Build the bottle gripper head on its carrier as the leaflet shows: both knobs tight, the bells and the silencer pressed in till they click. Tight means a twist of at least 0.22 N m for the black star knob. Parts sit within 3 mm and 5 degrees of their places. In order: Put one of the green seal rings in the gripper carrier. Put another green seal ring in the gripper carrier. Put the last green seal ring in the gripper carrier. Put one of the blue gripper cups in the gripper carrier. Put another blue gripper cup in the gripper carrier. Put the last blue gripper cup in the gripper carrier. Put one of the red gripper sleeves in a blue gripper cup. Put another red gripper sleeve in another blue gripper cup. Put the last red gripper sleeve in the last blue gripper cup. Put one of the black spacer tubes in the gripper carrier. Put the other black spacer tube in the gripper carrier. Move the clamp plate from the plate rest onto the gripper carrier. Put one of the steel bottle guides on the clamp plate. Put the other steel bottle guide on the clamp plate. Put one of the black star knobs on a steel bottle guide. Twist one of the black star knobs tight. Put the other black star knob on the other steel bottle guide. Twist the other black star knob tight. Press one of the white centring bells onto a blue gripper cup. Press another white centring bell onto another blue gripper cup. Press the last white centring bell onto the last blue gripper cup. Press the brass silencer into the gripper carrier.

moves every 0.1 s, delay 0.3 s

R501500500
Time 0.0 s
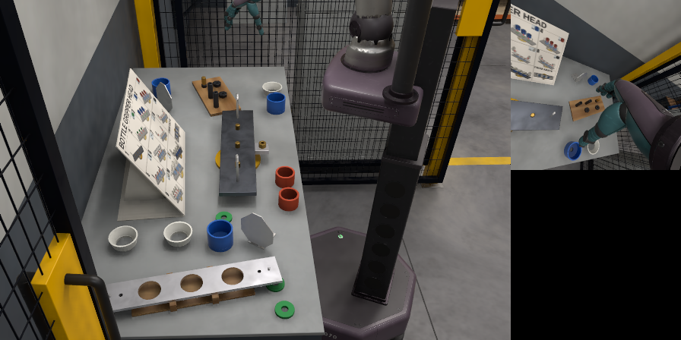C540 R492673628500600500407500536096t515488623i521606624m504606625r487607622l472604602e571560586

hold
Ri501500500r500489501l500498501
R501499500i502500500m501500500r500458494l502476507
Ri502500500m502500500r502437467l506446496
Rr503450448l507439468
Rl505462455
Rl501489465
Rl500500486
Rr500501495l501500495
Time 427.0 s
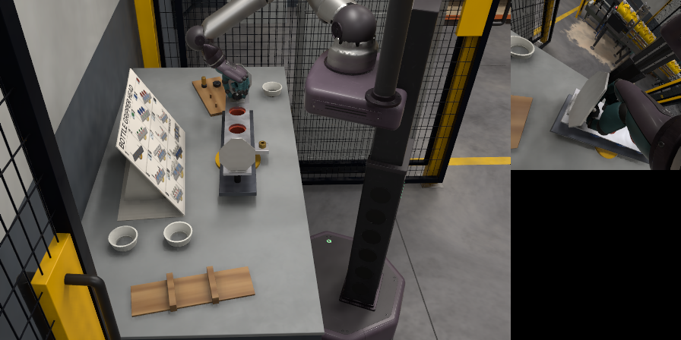C540 R486726616501600500600500494016t515525624i516570625m507544573r490540565l479540559e529634643

Rm500500497r500500497l500500498
hold
Rm500500497r500500497l500500498
hold
Rm500500497r500501497l500501498
hold
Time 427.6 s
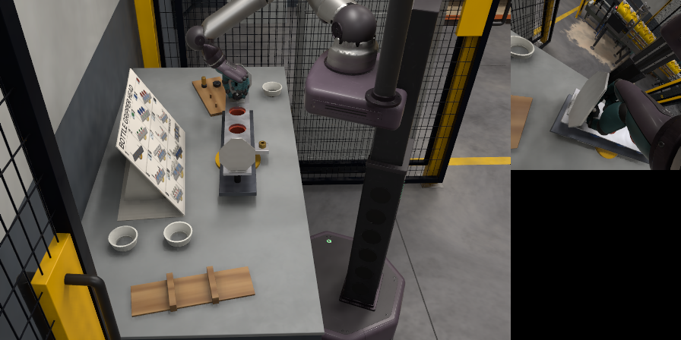C540 R486726616501600500600499494016t515526624i515569625m507544568r491540560l479540555e529634643

Rm500501498l500501499
Rr499501499l500501499
hold
hold
Rm500500499r500502499
hold
R501500500
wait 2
Rt502514496i502485496
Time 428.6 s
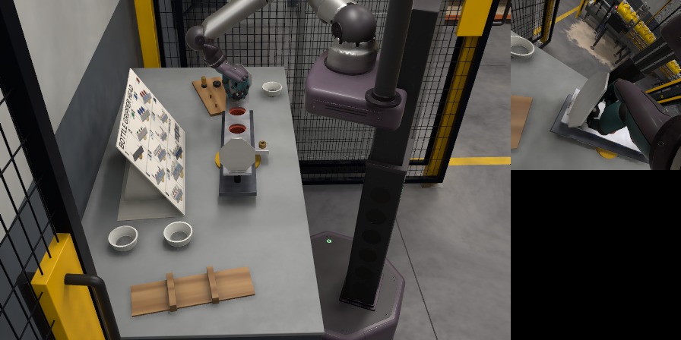C540 R486726616500600500600500494016t515526624i515569625m507545562r490543556l478542551e529634643

R501500500500501500500t502516496i502484496
R501500500500502500500i503483496
R502499500500503500500
R502499500500504501500t502518495i503482495
Rt503522493i503478493
R501500500500503500500t504526491i504475491
R501500500500503500500t505529490i505472490
R501499500500503500500t505532488i505469488
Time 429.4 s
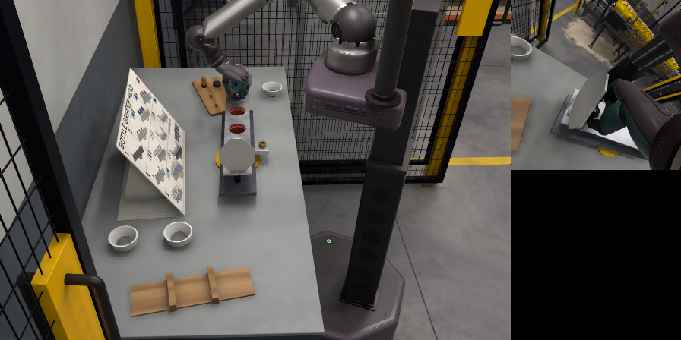C540 R486726616500600500600500490016t514526624i515568625m507545562r490543556l478542551e529634643

R501499501500503500500t505535486i503466485
R501499502500503500500
R501499501500503500500t507535485
R501499501500503500500
R502500501500503500500
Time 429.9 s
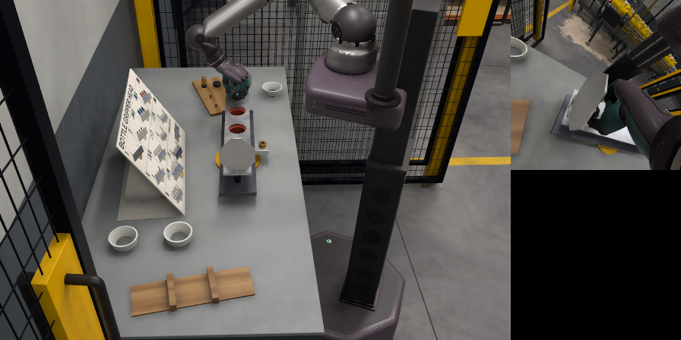C540 R486726616500600500599500486015t513527624i516568625m507545562r490543556l478542551e530634643

R502499501500503500500
R502499501500503500500
R502499501500503500500
R502499501500503500500t509534485
R501499501500503500500
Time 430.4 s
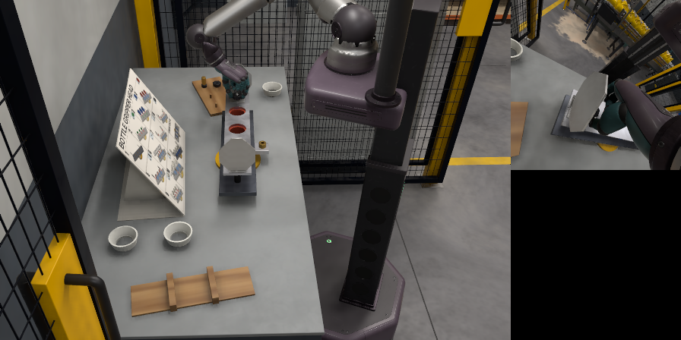C540 R486726616500600500598500482014t513527624i517568625m507545562r490543556l478542551e530634643

R501499501500503500500
R501500501500503500500
R502500501501503500500
R502500501501503500500t511534486
R502500501500504500500
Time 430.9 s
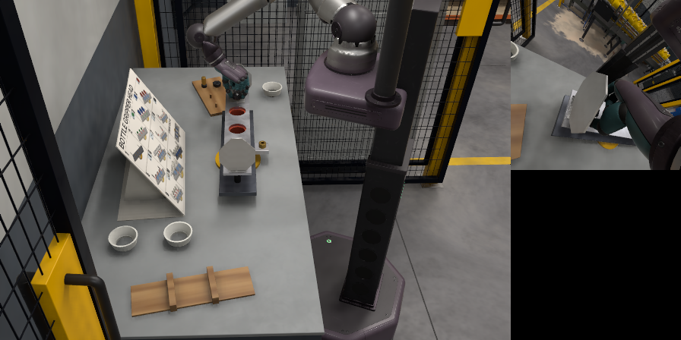C540 R486726616501600500597499478014t512527624i517568625m507545562r490543556l478542551e531634644

R502500501500504500500
hold
R501500501500503501500
Rt513535485
hold
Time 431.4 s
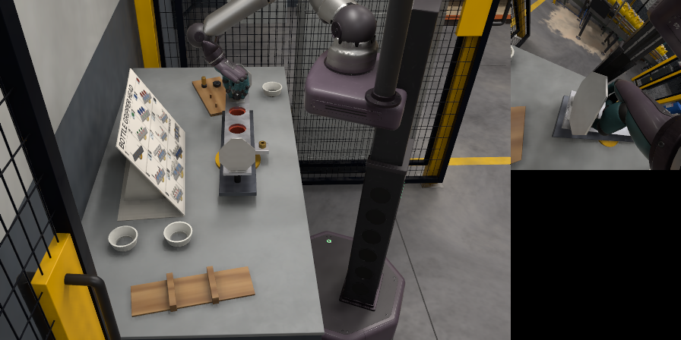C540 R486726616501600500596499473014t512527624i518567625m507545562r490543556l478542551e531634644

R501500501500502500500
hold
hold
Rt514535485
R501500501501502500500
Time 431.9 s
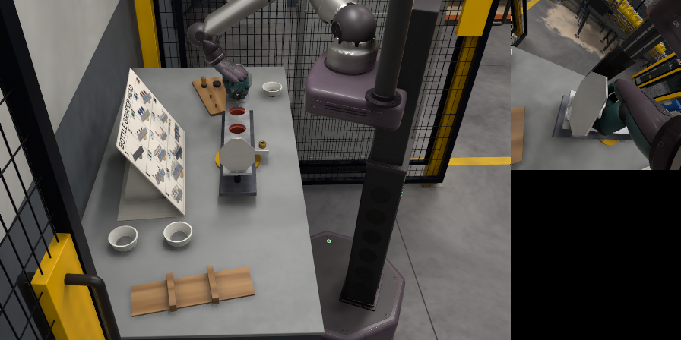C540 R486726616500600500596500471014t512527624i518568625m507545562r490543556l478542551e532635644

hold
R502500502
R502500502500502500500t515535485
hold
R502500502500502500500
Re503504502
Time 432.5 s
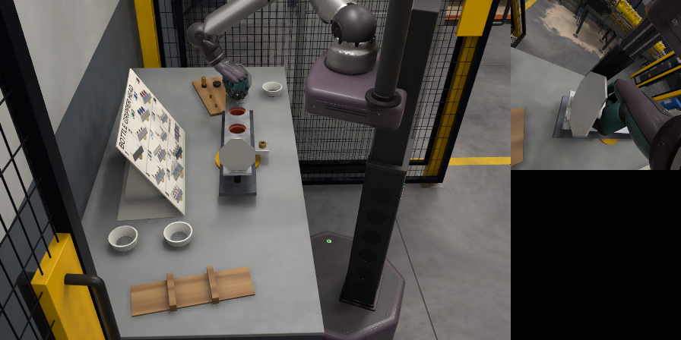C540 R486726616500600500595500470014t513527624i518567625m507545562r490543556l478542551e531635644

R502500502500502500500
hold
R502500502500502500500
hold
R502500502501502500500t515535485
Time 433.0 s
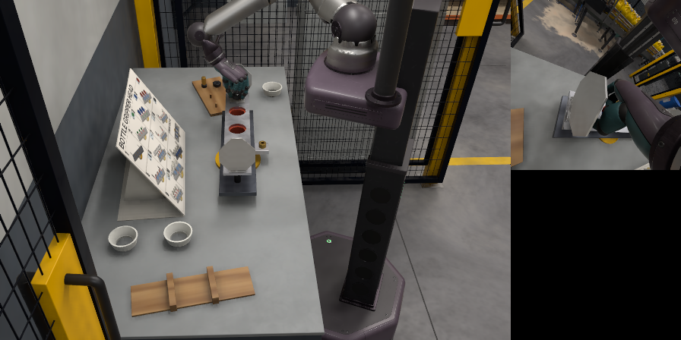C540 R485726616500600500595499469014t514527624i518568625m507545562r490543556l478542551e532635644

R502500502501502500500
hold
R502500502500502500500
hold
R501500501500502500500t506534485i504468486
R502500501500503500500
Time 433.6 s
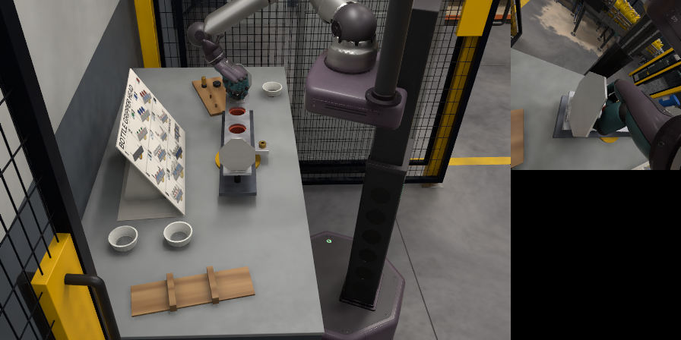C540 R485726616500600500595500467015t516527624i518568625m507545562r490543556l478542551e532636645

hold
R501500501500503500500t504533486i506469487
hold
R501500500500502500500
R501500500500502500500
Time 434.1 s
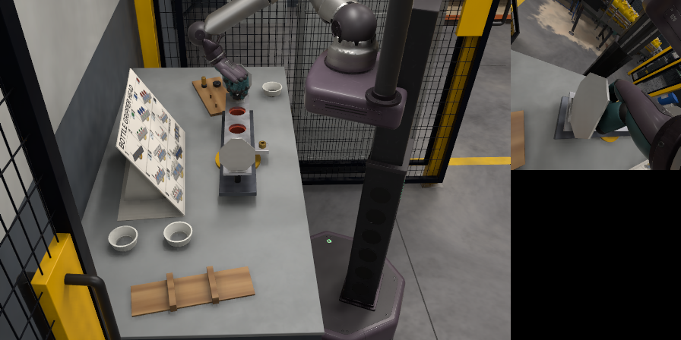C540 R486727616500600500594499465013t522528624i515567625m507545562r490543556l478542551e533636645

hold
R501500500500502500500t503533486
R501500500500503501500
hold
R501499499500503500500
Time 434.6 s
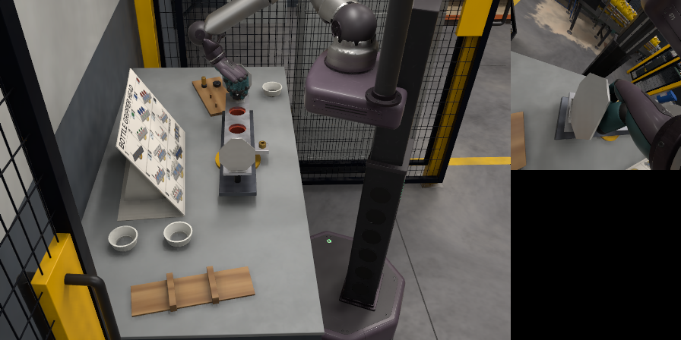C540 R486727616501600500593499463013t522528624i515567625m507545562r490543556l478542551e533636645

R501499499500503500500
R501500499500504500500t502533486i506468486
R501499499500504500500
R501499499500504500500
R501500499500504500500
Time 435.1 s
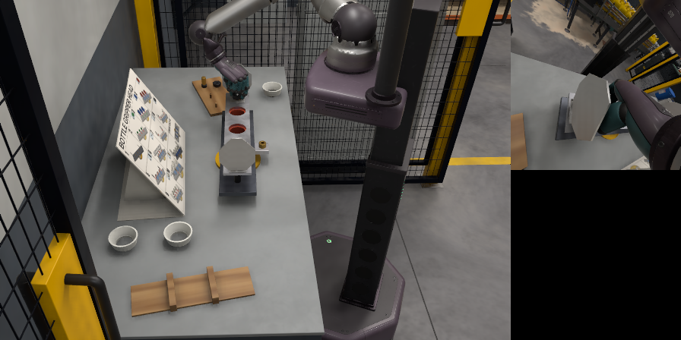C540 R486727617500600500592500460013t520528624i515567625m507545562r490543556l478542551e534636645

hold
R501499499500503500500
R501499499500503500500
R501499499500504500500
R501499499500504500500
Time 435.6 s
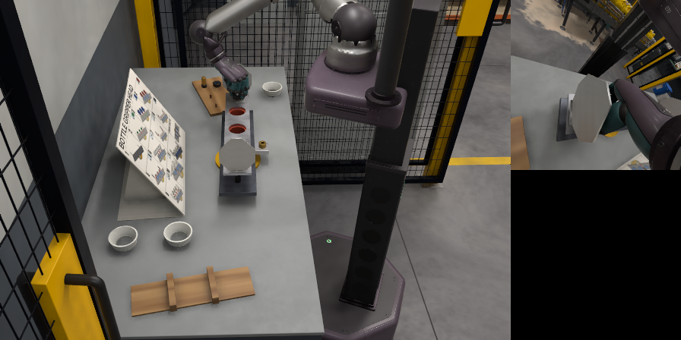C540 R486727617500600500590500456013t519528624i516567625m507545562r490543556l478542551e535636645

hold
Rt503533486i505467486
hold
hold
R501499498500501500500t502518495i502482495
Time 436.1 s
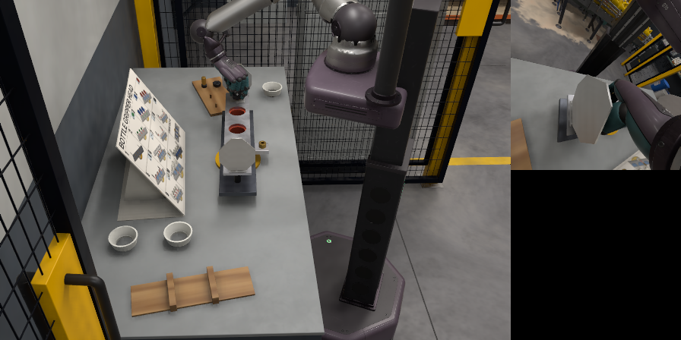C540 R486727617501600500588499452013t518528624i516567625m507545562r490543556l478542551e535636646

Rt501500500i499500500
Rt500498500i500502500
Rt500497500i500504500
Rt499491500i500509500m500499503r500499502l500499501
Rt498490500m500499506r500497503l500499504
Rt498494500i499504500r500498506l500499503
Rt498499500m500500506r500499504l501499505
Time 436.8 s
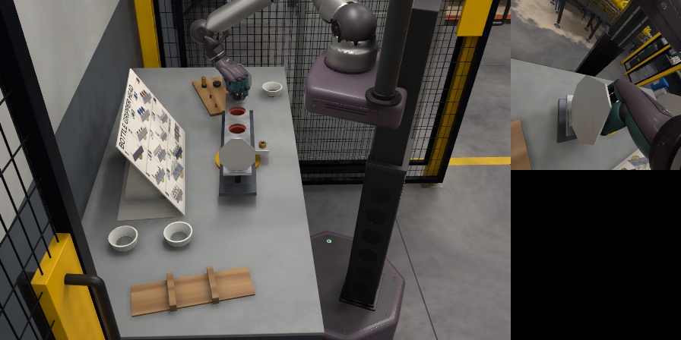C540 R486726616501600500587499451019t518524624i516571625m507545563r490543556l478542551e535636646

Rm499500506
Rr500500502l501499504
R500500500500498501500t500501500m500500503r500500502l500500502
R501500500500493501500r500500502l500500502
R501500500500489500500r500500502l500500501
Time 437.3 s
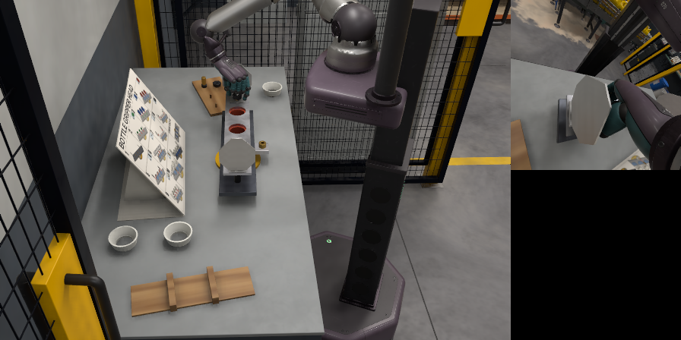C540 R486726616501600500587499451029t515517624i515577625m506543572r490540562l479540557e535636646

R501499499501486500500r500500502
R501499499501485500500r500500502e491500496
R501499499500485500500
R501500499500485500500
R501499500500485500500
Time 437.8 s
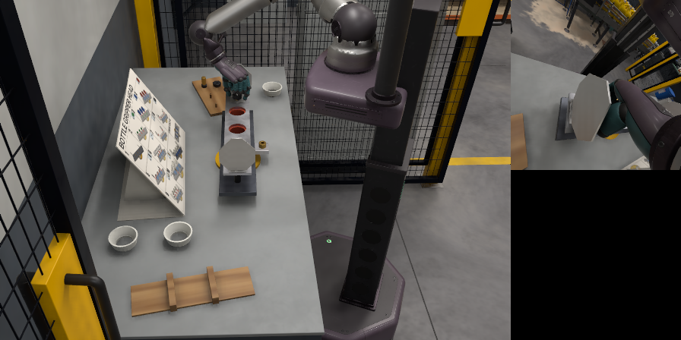C540 R486727617500600500593500462028t515517624i515577625m506543574r490540565l479539560e534635645

R501500500500485500500
R501499500500485500500
R501499499500486500500
R501499499500486500500
R501499499501486500500e494499497
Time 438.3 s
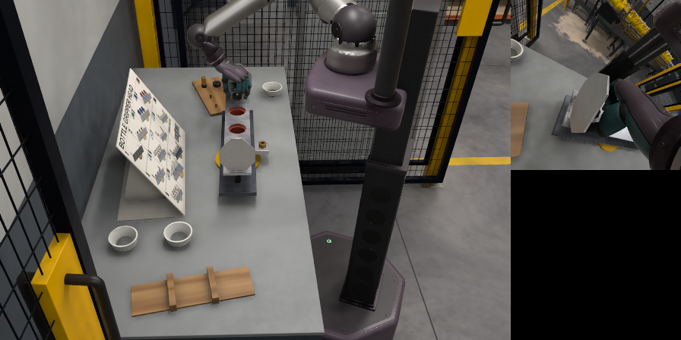C540 R486727617500600500599500484028t515517624i515577625m506543574r490540566l479539560e531634644

R501500499500485500500
R501500499500485500500
R501500500500485500500
R501500500500485500500
R501500500500485500500
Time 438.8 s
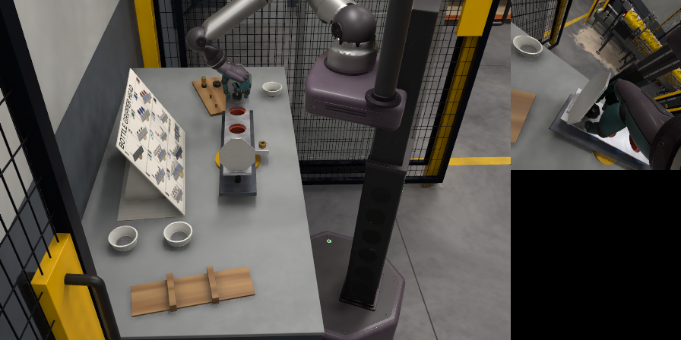C540 R486727616500600500600500505028t515517624i515577625m506543574r490540566l479539560e528633642

R500500499500488500500
R500499499
hold
hold
hold
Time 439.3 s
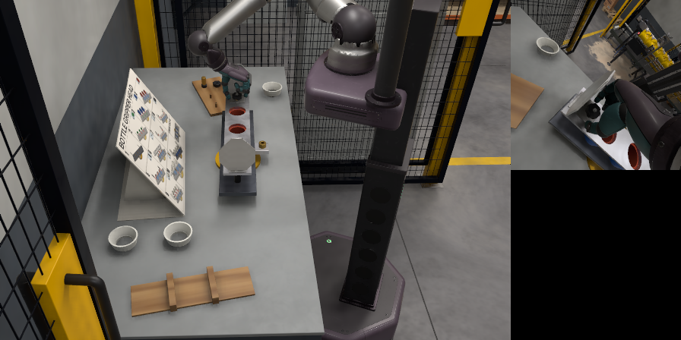C540 R486727616501600500597500526028t515517624i515577625m506543574r490540566l479539560e526631641

Rt500505500i500495500
hold
Rt500505500i500495500
Rt500504500i500495500
Rt500504500i500495500
Rt500504500i500495500
Rt500505500i500499500
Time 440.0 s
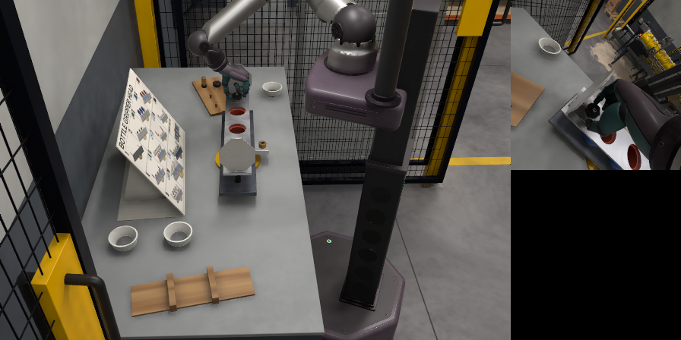C540 R486727616500600500596500527021t515522625i515572625m507543574r490540566l479539560e526631641

Rt500501499i500497499
Rt501514496i502484496m500500498r500500498l500500499
Rt502527491i504471490m500500497r500500497l500500497
Rt503535486i506464484m500500497l501500497
Rm500500497r500500497
Rt504535485i507465484m500500497r500500497l501501498
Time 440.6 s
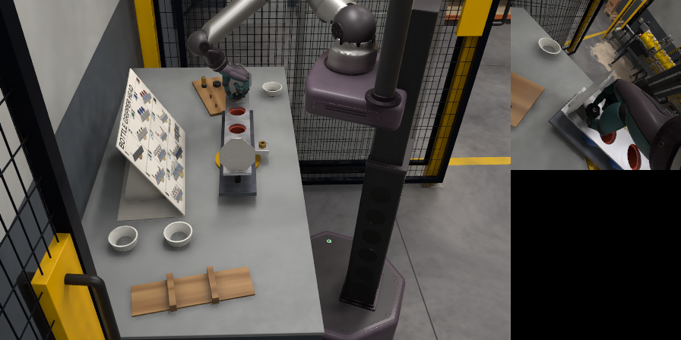C540 R486727616501600500596500527014t515527624i515568625m507543573r490540565l479539559e526631641

Rm500500497l500500498
Rm500500497r500500497l500500498
Rm500500497l500500498
Rm500500497r500501497l500501498
hold
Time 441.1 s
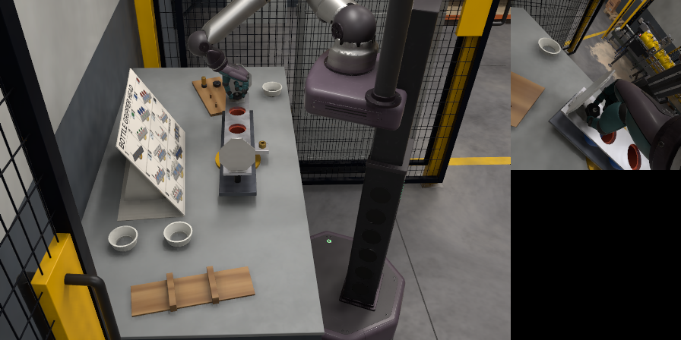C540 R486727616501600500596500527013t516528624i515567625m507544568r490540561l479540555e526631641

Rm500501498r500501498l500501498
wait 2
R501499499500501501500m500501499r499501499l500501499
R502499499500503501500
R502499500500504500500
R501499500500504500500
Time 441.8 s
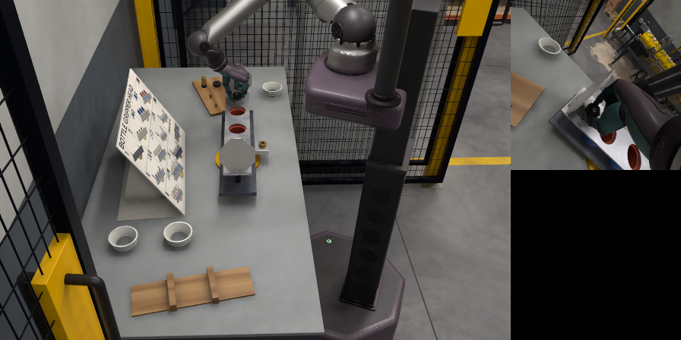C540 R486727616501600500596500527013t516528624i515567625m507545564r490541557l479541551e526631641

R501499500500504500500e502505502
R502499499500505500500
R502499499500505500500
R502499500500505500500
R501499500500505500500
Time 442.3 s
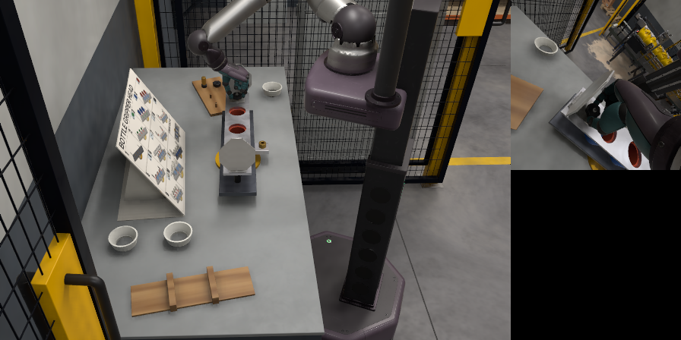C540 R486727617500600500598500522014t514527624i515567625m507545563r490542556l478542551e527631641

R501499499500505500500
R501499499500505500500
R501499499500504500500
R501498499500504500500
R501498498500505500500
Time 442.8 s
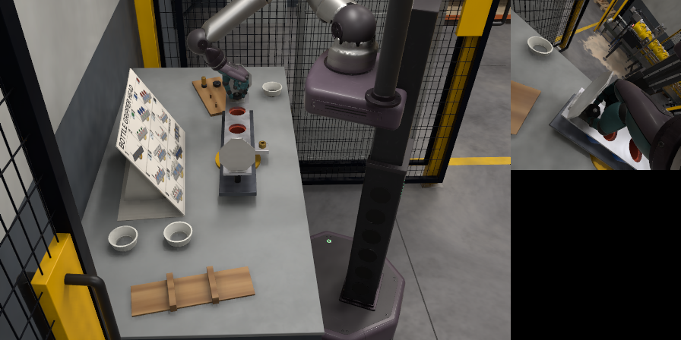C540 R486727617500600500599500515014t513527624i515567625m507545563r490542556l478542551e527632642

R501498498500505500500
R501498498500505500500
Rt509535485r500501499
R501499498500503500500
hold
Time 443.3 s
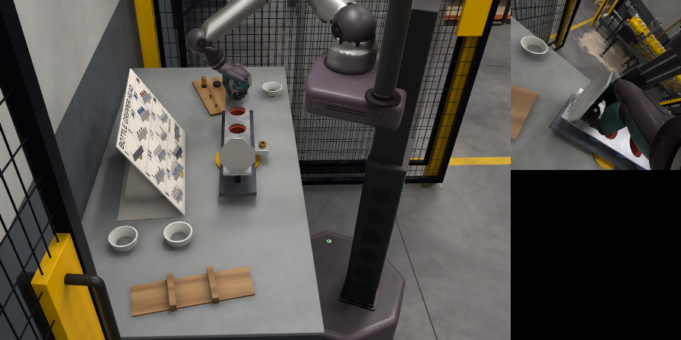C540 R486727617500600500600500509014t512527624i515567625m507545563r490542556l478542551e528632642

R501499498500502500500
R501498498500502501500
Rt511535485
R501498498500502500500
R500499498500503500500
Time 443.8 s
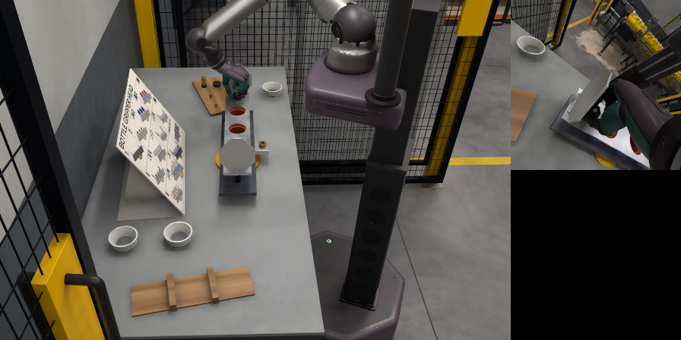C540 R486727617501600500600499506014t511527624i515567625m507545563r490543556l478542551e528633642

hold
hold
R500499499500502500500
Rt512536485i506466485
R501499499500503500500
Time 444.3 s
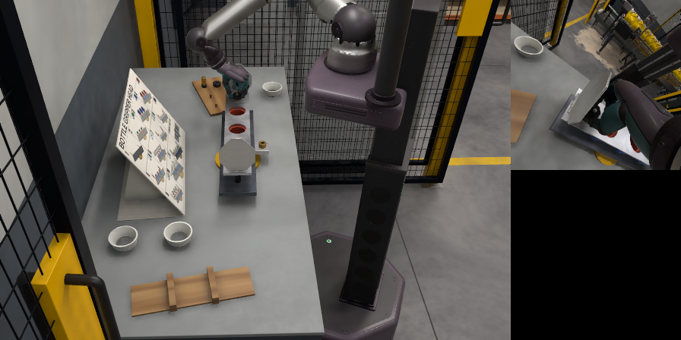C540 R486727617500600500600500503014t512527624i516567625m507545563r490543556l478542551e528633642

hold
R501498499500503501500
hold
hold
R500498498500502500500t513536484
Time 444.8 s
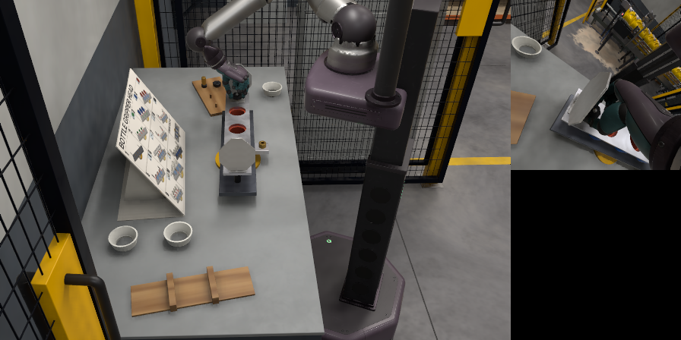C540 R486727617501600500600499501014t512527624i515567625m507545563r490543556l478542551e528633642

R500498498500503500500
hold
R501498499499503500500
hold
R501499499500500500500
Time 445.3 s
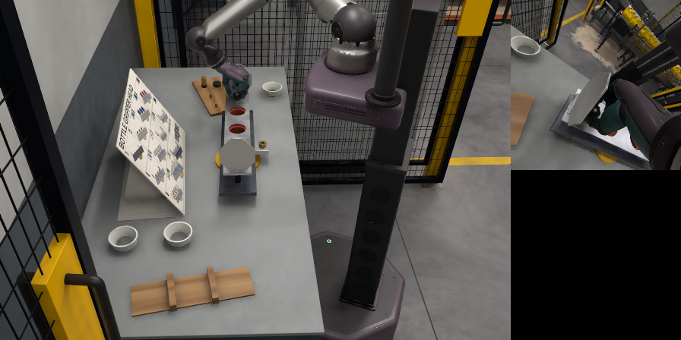C540 R486727617500600501600500499014t513527624i515567625m507545563r490543556l478542551e528633642

hold
hold
hold
hold
Rt513536484
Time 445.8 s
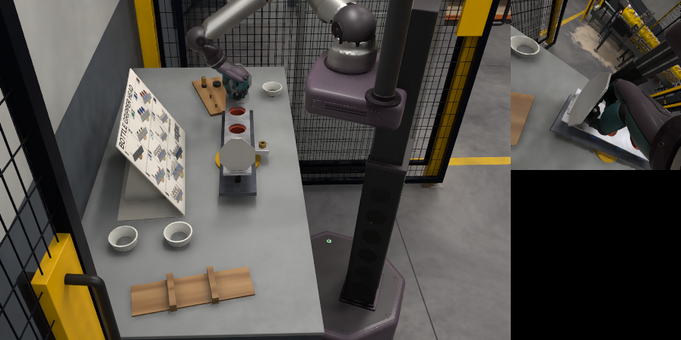C540 R486727617500600500600500499014t513527624i515567625m507545563r490543556l478542551e528633642

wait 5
Rt507519495i503482495
Rt500501500i500499500
Rt500498500i500502500
Rt500496500i499504500
Rt501490499i499510499m500499503r500499502l500499501
Rt502488500i500512500m500498506r500498506l501497503
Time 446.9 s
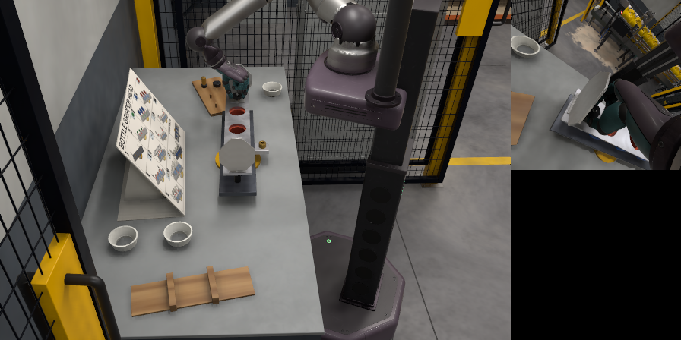C540 R486727617500600500600500500016t514526624i516567626m507545563r490543556l478542551e528633642

Rt501493500i500507500m500498507r500499504l500499504
Ri501501500m499500506r500499503l500499503
Rt500501500m499500505r500499505l500499505
Ri500499500
R501496500m500500502r500500504l501500504
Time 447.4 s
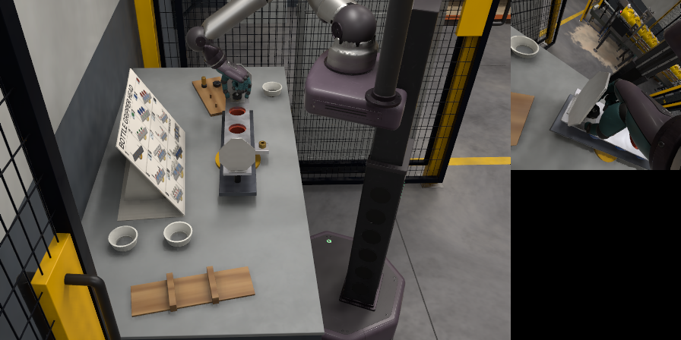C540 R486726616500600500600500499033t515514624i515580625m507543569r490541560l478540554e528633642

R501491500
R501482500
R501473499
R502464499500501500500e509480500
R502457499
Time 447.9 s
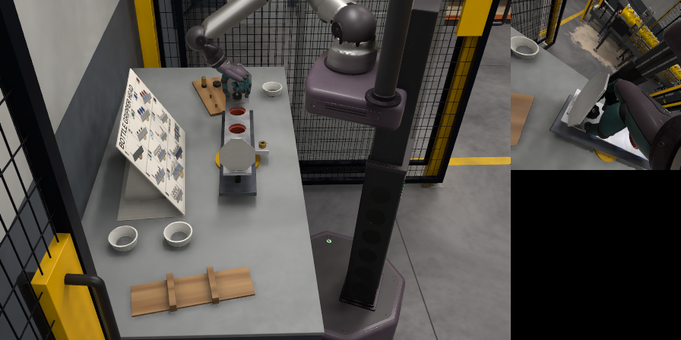C540 R486725617500600500600500499031t515515624i515578625m506543574r490540565l479539559e529632642

R503455499500501500500
R502456499500501500500
R502461499e509480498
R501468500
R501477501
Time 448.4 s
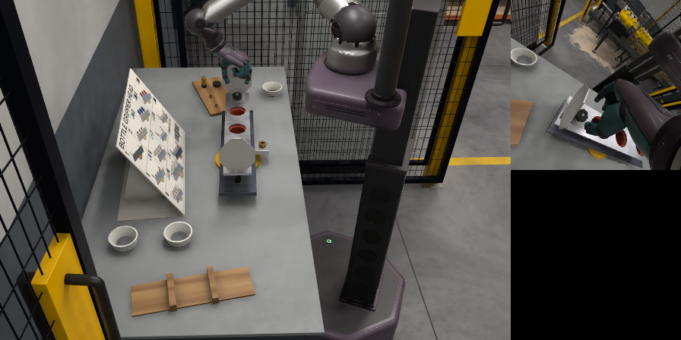C540 R486711617500600500600500498031t515515624i515578625m506543574r490540566l479539560e532623642

hold
hold
hold
hold
R500498502500503500500t500498500i500502500
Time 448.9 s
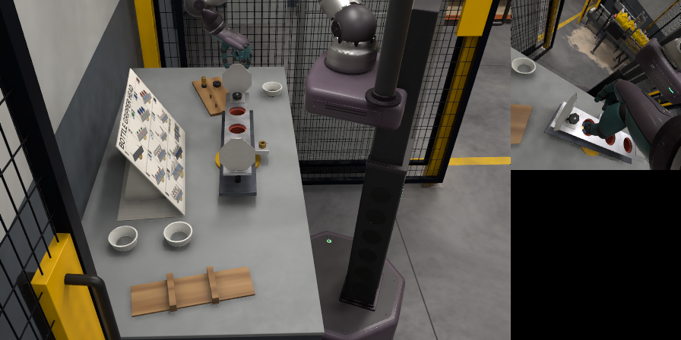C540 R486698617500600500600500497031t515515624i515578625m506543574r490540566l479539560e535616641

R500497504500507500500
R500496507500511500500
R500495508500515500500
R500494511500519501500
R500493512500521500500
R500492514500523500500e512502505
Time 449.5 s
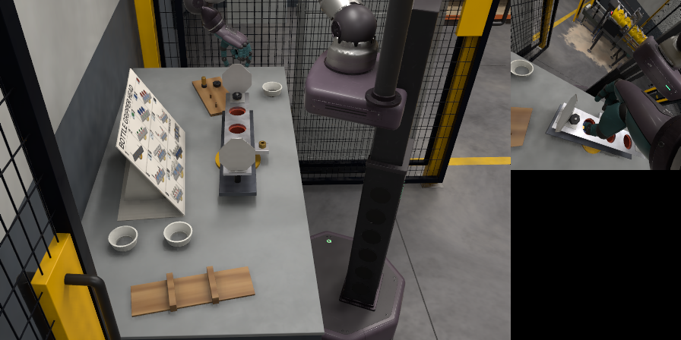C540 R486697618500600500600500491034t515513624i515580625m506544574r490540566l479539560e536616641

R499492514500523500500
R500492514500524500500
R501492514500523500500
R501492515500523500500
R501493515500523501500
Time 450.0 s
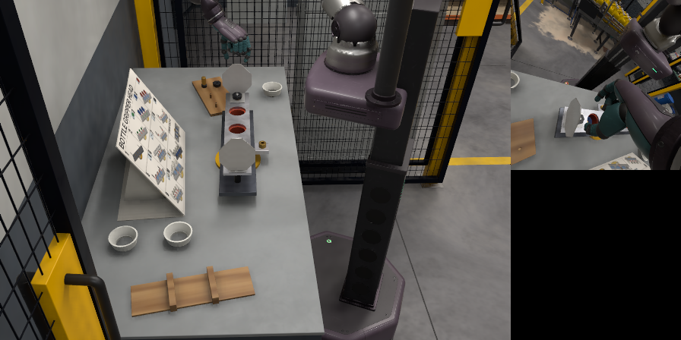C540 R486695623500600500592500461034t515513624i515580625m506544574r490540566l479539560e540616643

R500494515500524501500
R500495514500524500500e515503504
R500497515500523500500
R499498515500523500500
R499499516500523500500
